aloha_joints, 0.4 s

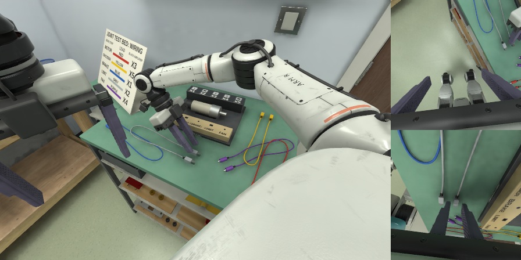R joints 91 31 -110 66 107 -106 13, 437 -293 40, -53 -20 -82, 35 -94 0, 28. L joints 112 12 -84 95 -68 97 -94, 373 -10 245, 0 0 -100, 0 -100 0, 128. Torso joints 357. Base. Head -40 44. Camera 133 -53 490, 55 -47 -69, -65 -76 0
[1.952, 0.205, -1.474, 1.665, -1.180, 1.700, -1.637, 1.00, 1.591, 0.537, -1.928, 1.156, 1.865, -1.858, 0.227, 0.22, 0.357, 0.000, 0.000, 0.000, -0.702, 0.766]

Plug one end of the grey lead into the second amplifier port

[1.953, 0.204, -1.473, 1.663, -1.178, 1.702, -1.637, 1.00, 1.562, 0.535, -1.944, 1.149, 1.858, -1.820, 0.221, 0.22, 0.356, 0.000, 0.000, 0.000, -0.702, 0.766]
